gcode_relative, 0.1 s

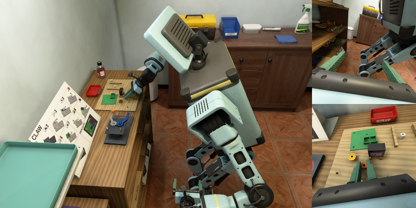R 523 -263 879, 73 11 -68, 15 -99 0, 16. L 166 287 753, -8 -96 -27, -100 8 1, 110. Base. Camera 260 990 1839, 5 -77 -63, -100 -2 -4

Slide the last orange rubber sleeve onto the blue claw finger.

T1 G91 G1 X0.0 Y0.0 Z6.0 A0.0 B0.0 C0.0 S7.6
